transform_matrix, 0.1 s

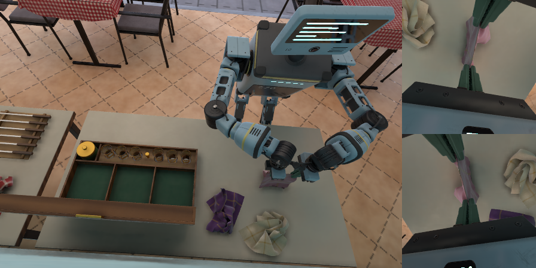R 581 -62 143, 0 16 -99, 100 -1 0, 2. L 581 36 145, 0 -15 -99, -100 1 0, 3. Base. Camera 918 -418 1022, -50 3 -86, -5 100 6
right matrix: 0.009 1.000 0.002 0.581 0.988 -0.009 0.156 -0.062 0.156 0.001 -0.988 0.143; gripper: 0.002
left matrix: -0.007 -1.000 -0.002 0.581 -0.988 0.007 -0.154 0.036 0.154 0.001 -0.988 0.145; gripper: 0.003
base: 0.000 0.000 0.000

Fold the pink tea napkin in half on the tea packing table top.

right matrix: 0.010 1.000 0.002 0.581 0.988 -0.010 0.153 -0.063 0.153 0.001 -0.988 0.143; gripper: 0.000
left matrix: -0.005 -1.000 -0.001 0.582 -0.989 0.005 -0.150 0.037 0.150 0.001 -0.989 0.145; gripper: 0.000
